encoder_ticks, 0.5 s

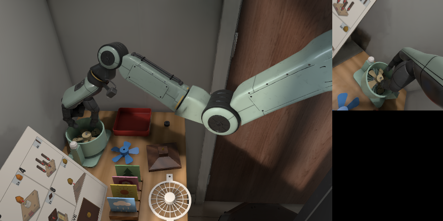R joints 20 36 78 19 -80 -29, 763 -163 868, 3 0 -100, 98 20 3, 20, tips 20 28 148, 20 83 150, 8 52 88, -13 49 78. Torso joints 581. Base. Camera 468 411 1426, 3 -76 -65, -100 -4 0
2279,2458,2938,2267,1133,1717,20,20,28,148,20,83,150,8,52,88,-13,49,78,581,0,0,2048

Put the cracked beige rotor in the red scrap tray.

2278,2453,2938,2265,1141,1719,23,19,27,148,20,85,150,7,52,90,-13,48,80,581,0,0,2048
